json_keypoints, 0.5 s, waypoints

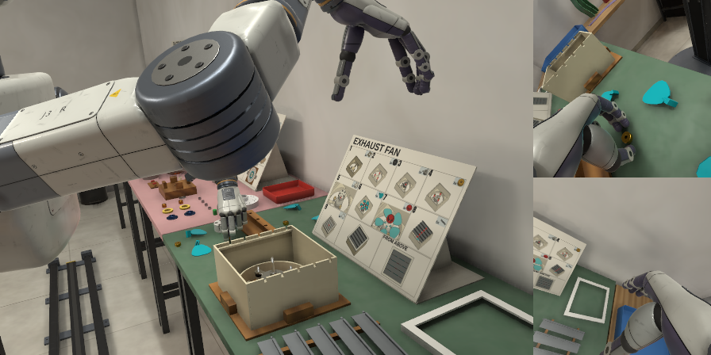R 623 -123 1260, 0 0 -100, 100 0 0, 96, tips 15 -12 123, 21 106 124, 4 106 125, -13 107 122, -28 104 102. L 414 437 816, 1 -4 -100, 1 100 -4, 28, tips 15 -25 124, 23 -68 125, 6 -69 126, -10 -40 66, -21 -39 59. Base. Camera 353 -762 1346, 14 95 -29, 98 -17 -8
{"right": {"points": [622.6, -123.1, 1380.2, 564.6, -123.0, 1260.2, 680.6, -123.1, 1260.2], "thumb": [15.0, -12.0, 123.1], "index": [21.1, 105.6, 124.2], "middle": [4.0, 106.2, 125.3], "ring": [-12.5, 106.7, 121.6], "little": [-28.1, 104.4, 102.2]}, "left": {"points": [413.2, 441.5, 935.7, 414.6, 460.7, 814.8, 414.1, 412.4, 816.8], "thumb": [15.1, -25.3, 124.4], "index": [23.4, -68.4, 125.2], "middle": [6.3, -68.9, 125.6], "ring": [-9.8, -40.1, 65.9], "little": [-21.5, -39.0, 59.4]}, "base": [0.0, 0.0, 0.000]}

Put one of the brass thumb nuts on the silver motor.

{"right": {"points": [622.5, -122.7, 1379.9, 564.4, -122.7, 1260.0, 680.4, -122.7, 1259.9], "thumb": [14.9, -11.9, 123.1]}, "left": {"points": [413.9, 442.2, 934.8, 413.8, 455.5, 814.1, 413.4, 418.2, 815.8], "thumb": [14.7, -30.4, 124.3], "index": [23.4, -62.7, 125.3], "middle": [6.3, -61.7, 125.7], "ring": [-9.9, -40.2, 65.9], "little": [-21.2, -39.1, 59.5]}, "base": [-0.1, 0.4, 0.000]}
